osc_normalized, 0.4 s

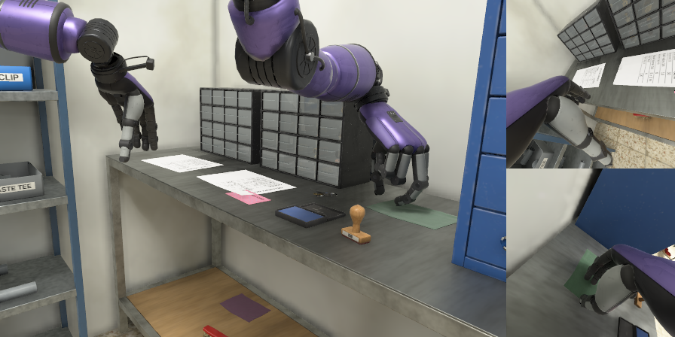R 703 -766 921, 9 8 -99, -73 -68 -12, 46, tips 26 46 217, 41 118 219, 11 118 219, -17 70 116, -37 68 104. L 764 -28 1005, 0 0 -100, -100 0 0, 168, tips 26 19 216, 37 -182 218, 7 -183 219, -22 -184 213, -49 -181 180. Camera -349 -502 1207, 97 11 -22, 11 -99 1

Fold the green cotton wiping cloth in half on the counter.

[-0.006, 0.000, -0.060, 0.000, 0.000, 0.000, 0.45, 0.000, 0.000, 0.000, 0.000, 0.000, 0.000, 0.000, 0.000, 0.000, 0.000, 0.000, 0.000, 0.000, 0.000, 0.000, 0.000, 0.000, 0.000, 0.000, 0.000, 0.000, -1.00, 0.000, 0.000, 0.000, 0.000, 0.000, 0.000, 0.000, 0.000, 0.000, 0.000, 0.000, 0.000, 0.000, 0.000, 0.000]
